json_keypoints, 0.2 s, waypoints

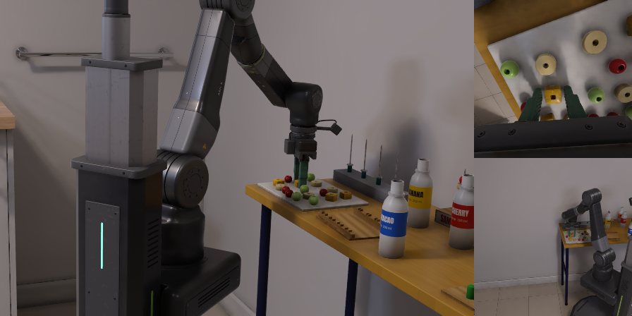R 477 -145 841, 0 0 -100, -80 -60 0, 35. Base. Camera -1405 -838 1352, 88 41 -22, 43 -90 4
{"arm": {"points": [476.7, -144.9, 961.3, 498.6, -128.4, 841.3, 454.6, -161.1, 841.3]}, "base": [0.0, 0.0, 0.000]}

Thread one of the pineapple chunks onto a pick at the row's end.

{"arm": {"points": [476.5, -144.7, 960.7, 496.1, -130.0, 840.7, 456.9, -159.1, 840.7]}, "base": [0.1, 0.0, 0.000]}
